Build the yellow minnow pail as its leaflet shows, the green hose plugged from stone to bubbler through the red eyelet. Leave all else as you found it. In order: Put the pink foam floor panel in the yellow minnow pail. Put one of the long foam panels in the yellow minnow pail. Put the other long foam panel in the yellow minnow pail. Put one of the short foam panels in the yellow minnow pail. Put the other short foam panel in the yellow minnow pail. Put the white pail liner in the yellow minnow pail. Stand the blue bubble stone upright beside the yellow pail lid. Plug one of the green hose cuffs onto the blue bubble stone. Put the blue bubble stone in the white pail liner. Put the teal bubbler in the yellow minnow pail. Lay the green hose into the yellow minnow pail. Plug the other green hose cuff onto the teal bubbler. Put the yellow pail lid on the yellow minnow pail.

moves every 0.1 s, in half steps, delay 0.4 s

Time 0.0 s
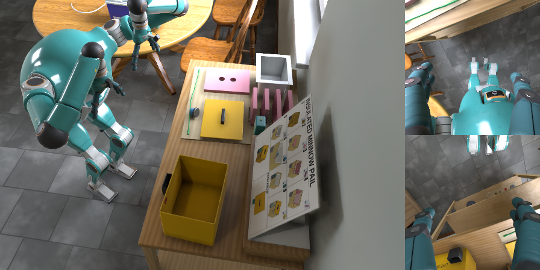C550 R410732481500600500551500586126t500425646i512574647m488574647e382709422 L442720537500600500450500414126t500575645i512426647m488426647e475695595

hold
R500496500 L500496500
R500486500e497486500 L499486502e503498490
R499472502e493470502 L497472500e502488487
R499458502498500499500e492458504 L498460499498500499500e498472493
R497450500e495456506 L499450502e492460497
R499452502e494458505 L499450502e492456501
R500458500e492460504 L499458502e493458502
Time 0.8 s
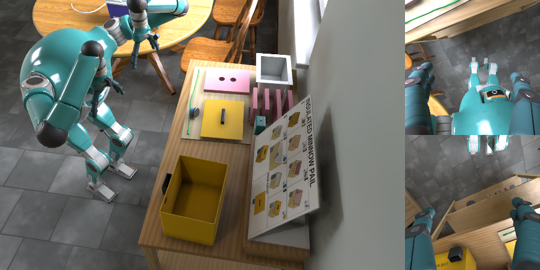C550 R410730481500600500551500586126t500425646i512574647m488574647e382708422 L442718537500600500449500414126t500575645i512426647m488426647e475695594

R500456500500500497500e489456504 L500458500e492456504
R499454502e486452505 L500454500500500497500e490452507
R499456502e488454506 L497454500e488454506
R500464500e491464506 L497462500e491464506
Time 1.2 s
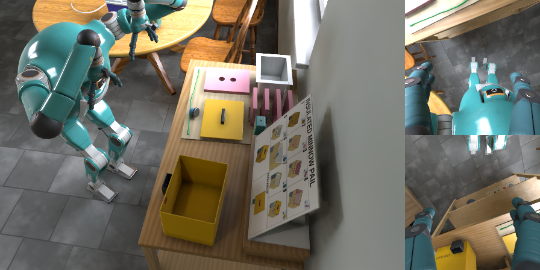C550 R410720482501600499551500586126t500425646i512574647m488574647e381698423 L441707537501600499450500414126t500575645i512426647m488426647e474687594

R500468500e491468506 L499470502e494470505
R499462502e485458506 L500462500e490462507
R497462500e482458507 L499462502498500499500e487460510
R497466500e484464508 L499468502e487466510
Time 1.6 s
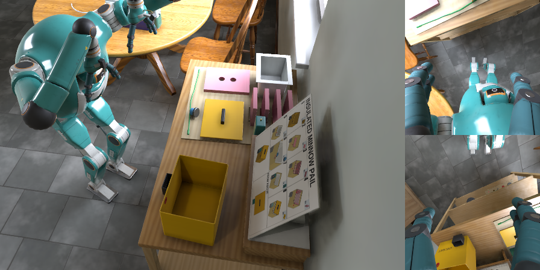C550 R410710482502600499551500586126t500425646i512574647m488574647e378688424 L441698537502600499450500414126t500575645i512426647m488426647e472677595

R500462500498500499500e482460511 L500464500e483462510
R500460500e476456515 L500460500e479458511
R501464498500500500500e471458515 L501464498e475458513
R503476500502500501500e470466517 L502474497502500501500e472464517
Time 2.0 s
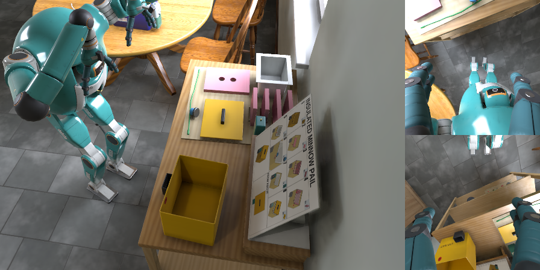C550 R409702482502600499551500586126t500425646i512574647m488574647e375680426 L441690538502600499450500414126t500575645i512426647m488426647e469669596

R504492498502500504500e478484513 L505490496502500504500e478478513
R506504495502500504500e492500507 L508504496502500504500
hold
hold
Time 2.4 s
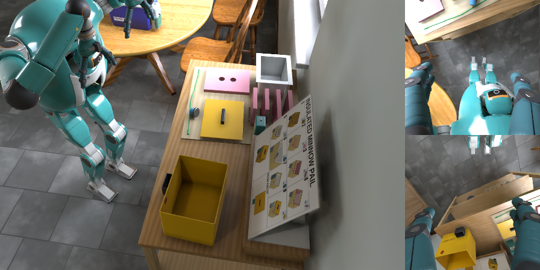C550 R410694482502600499551500586126t500425646i512574647m488574647e370671429 L441682537502600499450500414126t500575645i512426647m488426647e465660599

hold
hold
hold
B505498499
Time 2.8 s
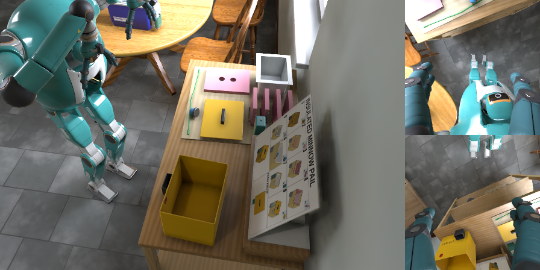C550 R411695481499600500551500586126t500425646i512574647m488574647e368670430 L442683537499600500450500414126t500575645i512426647m488426647e462659600

B513496496
R502500497 B522492493
B531489491
B539486489
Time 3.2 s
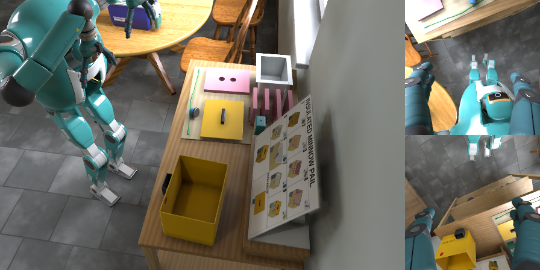C550 R410694481500600500551500586126t500425646i512574647m488574647e368669430 L442682537500600500450500414126t500575645i512426647m488426647e462658600

B546483486
B552481484
B557479483
B561477482
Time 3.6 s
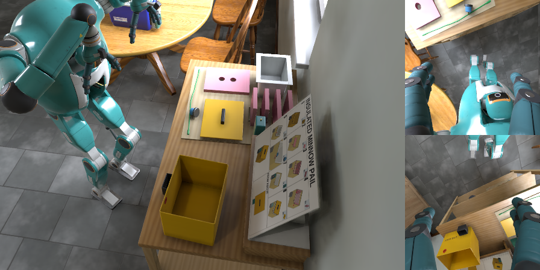C550 R416694472500600500553500585126t500425646i512574647m488574647e371669423 L448682526500600500448500415126t500575645i512426647m488426647e469658591

B564476481
B565476481
B564476481
B563477481
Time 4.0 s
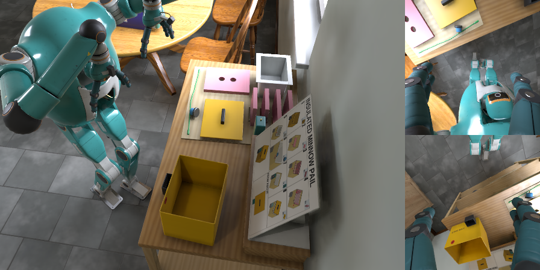C550 R427694449500600500557500582126t500425646i512574647m488574647e380669404 L463682503500600500444500417126t500575645i512426647m488426647e485658567

B560478482
B557479483
B552481484
B546483486
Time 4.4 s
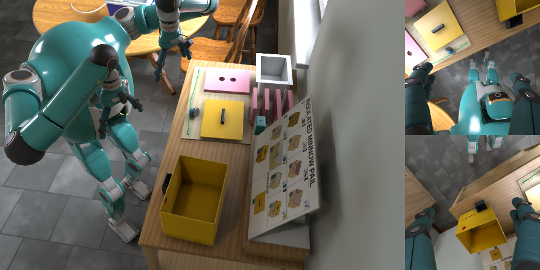C550 R440694421500600500561500579126t500425646i512574647m488574647e390669379 L478682472500600500439500421126t500575645i512426647m488426647e504658536

B538486488
B530489491
B522492494
B513495496
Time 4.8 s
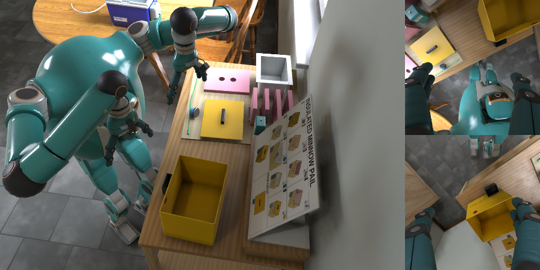C550 R450694397500600500565500576126t500425646i512574647m488574647e398669357 L490682446500600500435500424126t500575645i512426647m488426647e520658508

hold
hold
hold
hold
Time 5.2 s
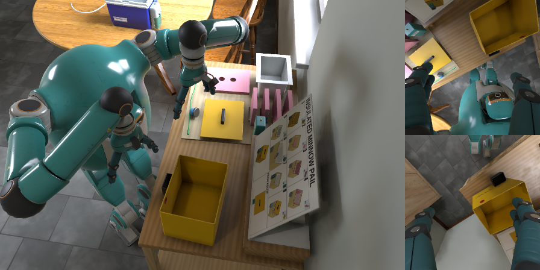C550 R454694384500600500567500574126t500425646i512574647m488574647e401669344 L496682432500600500433500426126t500575645i512426647m488426647e528658491

hold
hold
hold
hold
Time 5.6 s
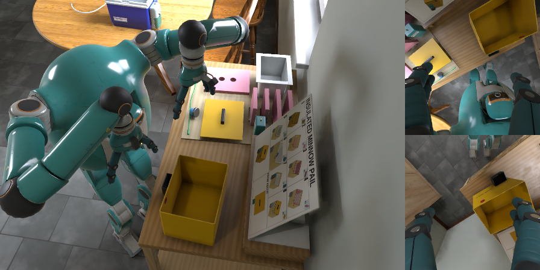C550 R453694385500600500567500574126t500425646i512574647m488574647e401669343 L495682433500600500433500426126t500575645i512426647m488426647e528658490

R498498496500494497500 L505510516500502500500t500494500i500506500m500506500e503496525
R498496489500484497500e482490497 L512520534500504500500t500488500i500512500m500512500e505492554
R498492483499476494500e471482495 L516532558500508500500t500488500i500512500m500512500e508498582
R496486479499470492500e461478495 L522540577500510500500t500490500i500511500m500511500e510514596
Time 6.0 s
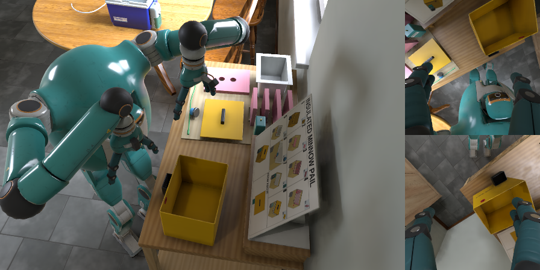C550 R453694384500600500567500574126t500425646i512574647m488574647e401669343 L495682432500600500433500426126t500575645i512426647m488426647e528658490

R493486477500466490500e455476493 L526548588500512500500t500493500i500511500m500511500e507528606
R494484475498462489500e448470496 L527550591500512500500t500494500i500511500m500511500e499528614
R494484475497462490500e448470499 L525550592502512501500t500495500i500511500m500511500e488524619
R492484474497462490500e449470501 L525548592502512501500t500494500i500511500m500511500e471516624
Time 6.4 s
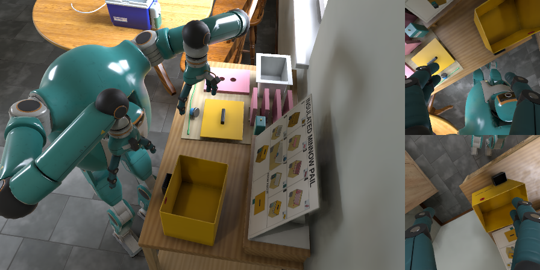C550 R453693382503600500559499581126t500425646i512574647m488574647e398667342 L498686439500600500431500428111t500565646i512437647m488437647e529657500

R495486474498464489500e452480501 L527548591500512500500t500493500i500511500m500511500
R495486474500464490500e461496498 L528550592500514500500t500492500i500511500m500511500
R495484474500464490500 L528548592500514500500t500491500i500512500m500512500
R493486472498464489500 L527550591502512501500t500491500i500512500m500512500
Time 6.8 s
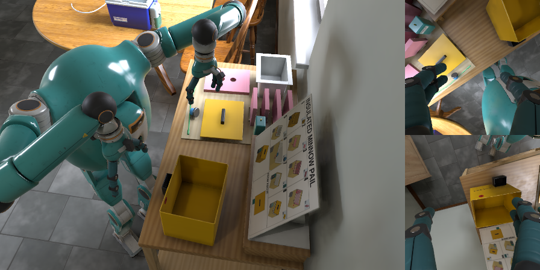C550 R452689376511599500532496595126t500425646i512574647m488574647e388662341 L504698461500600500424500435089t500556646i512450647m488450647e529663525

R493486472497462490500 L527550591501512498500t500491500i500511500m500511500
R493486472497462490500 L527550591501512498500t500492500i500505500m500505500
R495486474499464492500 L525550592500512500500t500489500i500504500m500504500
R495486474500464490500 L525548592500512500500t500488500e403476542
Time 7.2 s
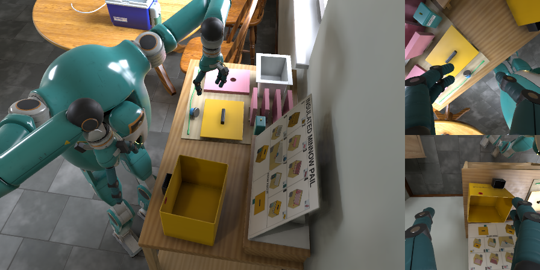C550 R451686371518598504505495600126t500425646i512574647m488574647e379660341 L510709481499600499418499443067t500547646i512463647m488463647e515662552

R495486474498464489500 L525550592501514498500t500497499i500505499m500505499
R495488476497466490500 L527550591501514498500t500491498i500509498m500509498
R496490482498474493500 L527550591500512500500t500497500i500500499m500500499
R497492488498484496500 L528548589500512500500t500497500i500498500m500498500
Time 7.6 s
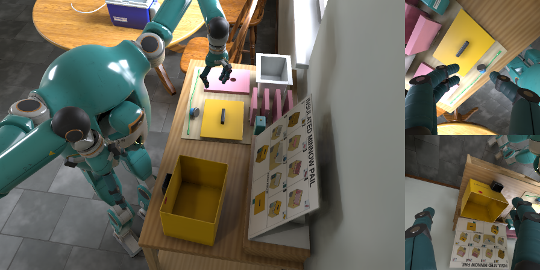C550 R450683365523597509477496597126t500425646i512574647m488574647e374663340 L515720501499600500413499450049t500536646i512471647m488471647e491653569

R499496494500492497500 L528548592501514498500
L528548592501514498500e474504508
R500500500 L527550591501512498500e484508508
L525550592501512498500e492508507
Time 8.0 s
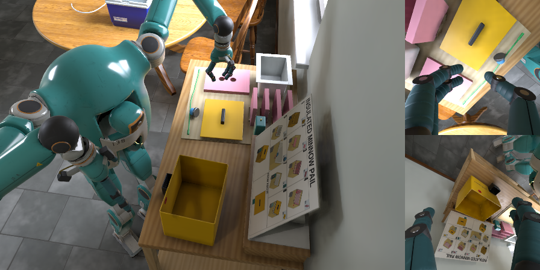C550 R449681360527595514456500590126t500425646i512574647m488574647e372665339 L521731520499600500409499459036t500529645i512476646m488476646e475650574

L525550592501512498500
L527550591500512500500
L526548585500512500500
L525544577501512498500
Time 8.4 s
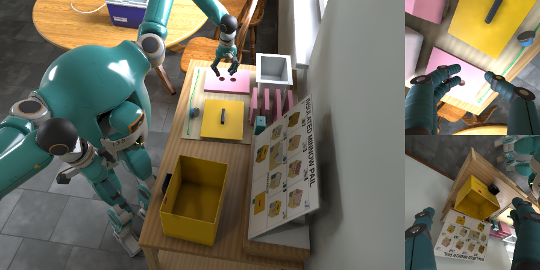C550 R449680360528595514454500589126t500425646i512574647m488574647e371666339 L526742540499600500405499468039t500529645i512473646m488473646e469651575

L520534560501510498500
L513522542501506498500
L507510520
L504504505
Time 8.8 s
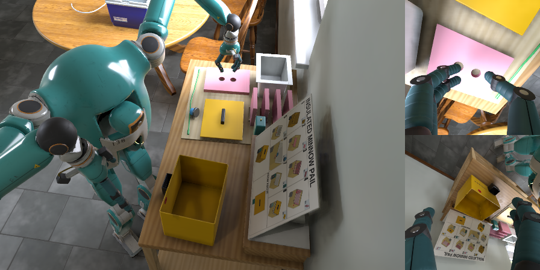C550 R449681360528595514454500589126t500425646i512574647m488574647e371665339 L532752559499600499403499476039t500529645i512473646m488473646e471653576

L500500500
hold
hold
hold
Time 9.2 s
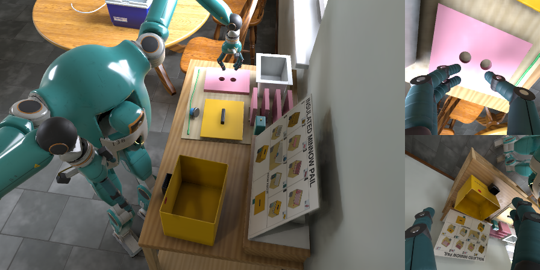C550 R449680360528595514454500589126t500425646i512574647m488574647e371665339 L534757567500600500402500480039t500529645i512473646m488473646e474655576

Lm500507502
Lm500516495
Lm500516495
Lm500516494
Lm500515493
